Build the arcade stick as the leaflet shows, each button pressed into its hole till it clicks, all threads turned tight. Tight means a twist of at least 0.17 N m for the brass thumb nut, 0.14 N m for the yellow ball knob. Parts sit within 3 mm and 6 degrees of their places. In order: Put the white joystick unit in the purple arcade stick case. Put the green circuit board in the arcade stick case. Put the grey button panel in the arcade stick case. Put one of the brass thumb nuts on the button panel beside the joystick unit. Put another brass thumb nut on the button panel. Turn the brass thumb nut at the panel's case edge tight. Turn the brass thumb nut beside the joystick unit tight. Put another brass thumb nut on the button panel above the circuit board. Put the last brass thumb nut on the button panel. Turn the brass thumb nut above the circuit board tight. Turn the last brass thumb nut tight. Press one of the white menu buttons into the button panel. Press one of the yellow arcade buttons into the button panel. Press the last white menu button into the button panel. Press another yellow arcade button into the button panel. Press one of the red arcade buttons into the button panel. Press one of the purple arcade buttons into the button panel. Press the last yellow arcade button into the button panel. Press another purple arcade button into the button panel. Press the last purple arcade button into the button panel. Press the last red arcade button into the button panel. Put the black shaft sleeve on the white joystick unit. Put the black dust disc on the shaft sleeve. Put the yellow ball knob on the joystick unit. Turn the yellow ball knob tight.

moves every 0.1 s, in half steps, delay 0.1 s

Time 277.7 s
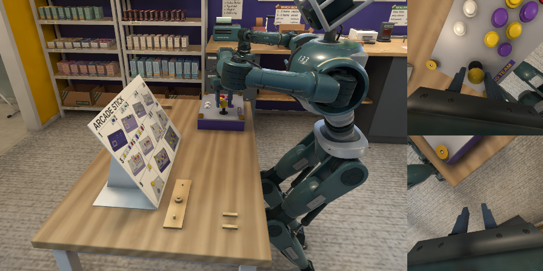C529 R550613621500600500412500547029e619570648 L520618535499600500596501528043e523560460

L500500500500444500500e502488501
L502500501500408500500
L500500500500394500500
L500500500500394500500
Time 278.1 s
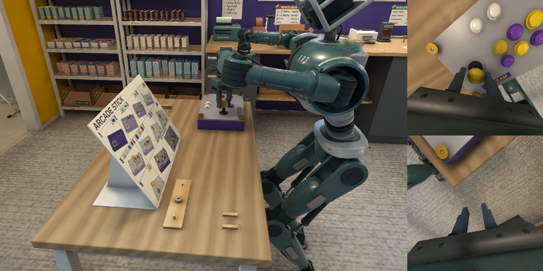C529 R550613621500600500412500547029e619570648 L520618535499600499565502576043e524558460

L500500500500394500500
L500500500500394500500
L500500500500392500500e503484500
L500498500502392501500
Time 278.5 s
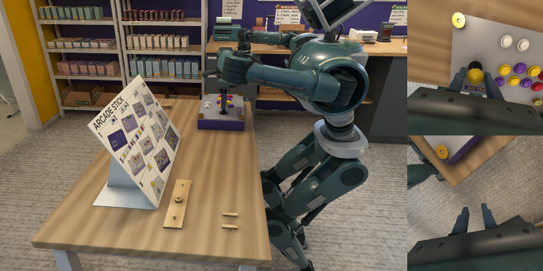C529 R550613621500600500412500547029e619570648 L520618535499600499492501600043e524556460

L502498501502394501500
L500500500500394500500
L500500500500394500500
L500500500500394500500e504482501
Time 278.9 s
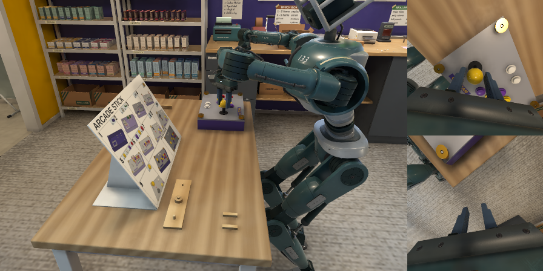C529 R550613621500600500412500547029e619570648 L520617535499600499423500564043e525553461

L500500500500394500500
L500500500502394501500
L500500500502392501500
L500500500500392500500
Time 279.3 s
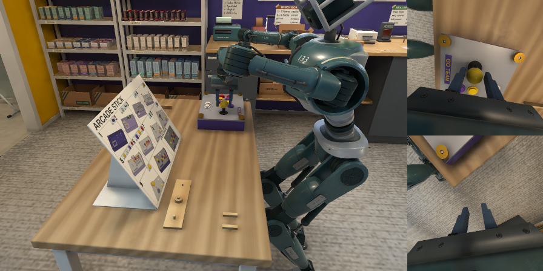C529 R550613621500600500412500547029e619570648 L520618535499600499401499490043e526549461

L500500500500394500500e508476506
L500500500500394500500
L500498500500394500500
L500500500500394500500
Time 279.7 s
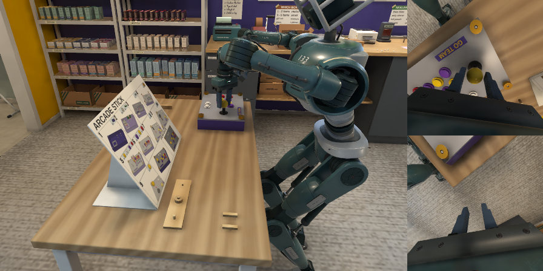C529 R550613621500600500412500547029e619570648 L520617535499600499437499422043e527545462

L500500500500394500500
L502500501500394500500
L500500500500392500500
L500500500500392500500
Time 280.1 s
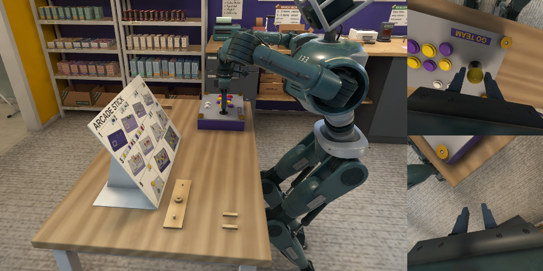C529 R550613621500600500412500547029e619570648 L521618535499600499512499401043e529541464

L500500500500394500500e514470511
L500500500500408500500
L500498500500444500500
L500500500500476500500
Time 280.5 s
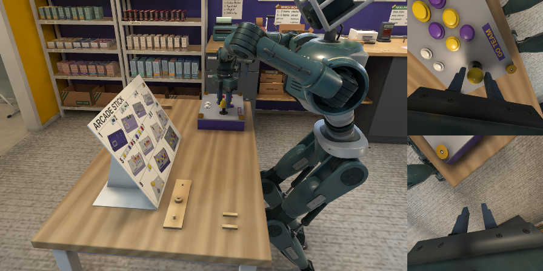C529 R550613621500600500412500547029e619570648 L520617535499600499568500427043e531536466

L500500500500492500500
hold
hold
L500500500500500500460
L500500500500500500460
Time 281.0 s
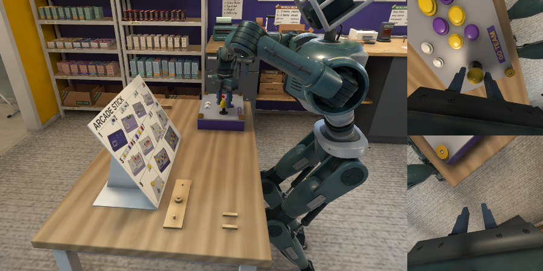C529 R550613621500600500412500547029e619570648 L521617535499600499571500430043e531536466

L500500500500500500461
hold
L500500500500518500500
L500500500500560500500
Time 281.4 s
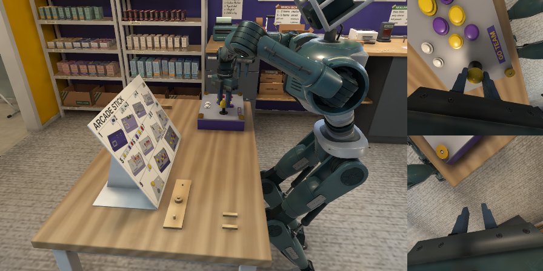C529 R550613621500600500412500547029e619570648 L521617535499600499570500429033e531536466

L500500500500594500500
L500500500500608500500
L500502500500610500500
L500502500500610500500
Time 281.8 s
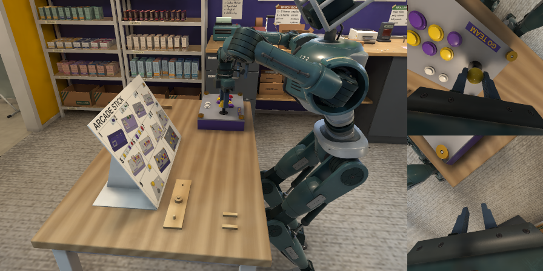C529 R550613621500600500412500547029e619570648 L521617535499600499519499402033e529540464

L500502500500610500500
L500502500500610500500
L498502499500608500500
L498502499500610500500e495516496
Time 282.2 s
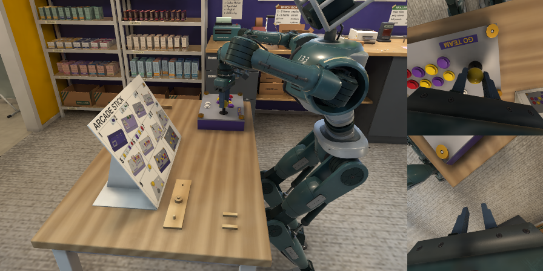C529 R550613621500600500412500547029e619570648 L521618535499600499434499425033e526547462

L498502499500610500500
L498502499499610502500
L498502499499610502500
L497502500500610500500
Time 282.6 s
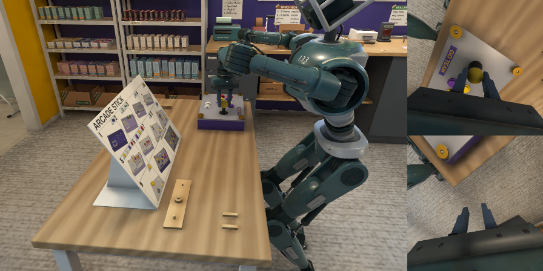C529 R550613621500600500412500547029e619570648 L521618535499600499401499487033e526549461

L497502500500610500500
L500502500500608500500
L500502500499610502500e498506499
L500502500500610500500
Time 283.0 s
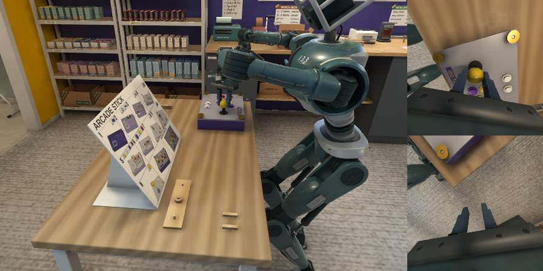C529 R550613621500600500412500547029e619570648 L521618535499600499429500571033e525554460

L498502499500610500500
L498502499500610500500
L498502499500602500500
L499502502500580500500
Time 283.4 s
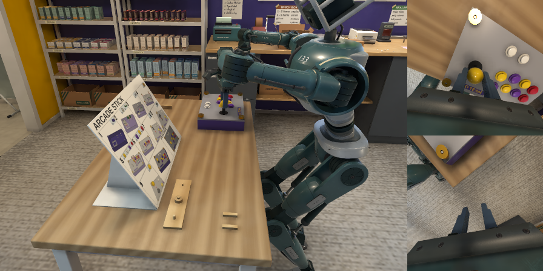C529 R550613621500600500412500547029e619570648 L521618535499600499503501600033e524557460

L499502502500564500500
L500502500500558500500
L498502499500548500500
L498502499500528500500
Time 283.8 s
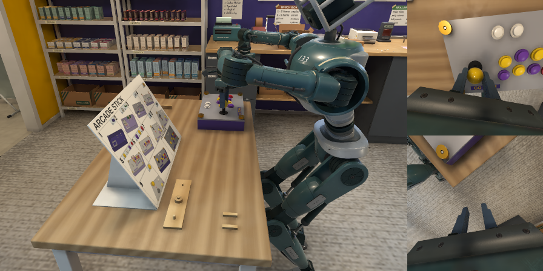C529 R550613621500600500412500547029e619570648 L521618535499600499548501588033e524558460

hold
hold
L498502499500500500510
hold
